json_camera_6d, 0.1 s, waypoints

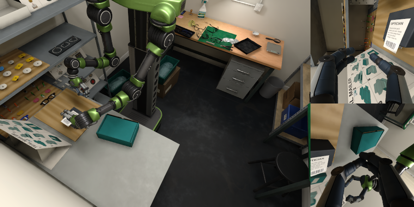R -487 -55 1205, 55 80 21, 81 -46 -36, 0, tips 0 0 142, 12 1 144, -12 1 145. L -563 80 1081, -84 -27 48, 18 69 70, 35, tips 0 27 145, 12 -26 146, -12 -25 147. Base. Camera 1979, 6 -59 -80
{"right": {"position": [-0.487, -0.055, 1.205], "rotation": [0.188, -0.372, 0.909, 0.811, -0.463, -0.358], "gripper": 0.000, "thumb": [0.000, 0.000, 0.142], "index": [0.012, 0.001, 0.144], "middle": [-0.012, 0.001, 0.145]}, "left": {"position": [-0.563, 0.080, 1.081], "rotation": [0.519, -0.669, 0.532, 0.177, 0.693, 0.699], "gripper": 0.035, "thumb": [0.000, 0.027, 0.145], "index": [0.012, -0.026, 0.146], "middle": [-0.012, -0.025, 0.147]}, "base": [0.000, 0.000, 0.000]}

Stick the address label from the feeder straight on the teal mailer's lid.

{"right": {"position": [-0.488, -0.044, 1.220], "rotation": [0.195, -0.366, 0.910, 0.810, -0.464, -0.360], "gripper": 0.000, "thumb": [0.000, 0.018, 0.130], "index": [0.012, -0.014, 0.136], "middle": [-0.012, -0.015, 0.136]}, "left": {"position": [-0.564, 0.092, 1.096], "rotation": [0.519, -0.672, 0.529, 0.180, 0.691, 0.700], "gripper": 0.035, "thumb": [0.000, 0.027, 0.145], "index": [0.012, -0.026, 0.147], "middle": [-0.012, -0.024, 0.146]}, "base": [0.000, 0.001, 0.000]}
